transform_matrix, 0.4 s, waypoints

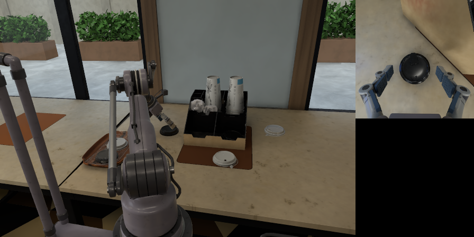R 694 173 49, 41 -38 -83, -68 -74 1, 97. Camera -378 -170 593, 88 24 -42, 24 -97 -5
matrix: 0.614 -0.677 0.406 0.694 -0.561 -0.736 -0.380 0.173 0.556 0.006 -0.831 0.049; gripper: 0.097

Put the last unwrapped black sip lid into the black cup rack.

matrix: 0.613 -0.677 0.406 0.698 -0.561 -0.736 -0.380 0.169 0.556 0.005 -0.831 0.024
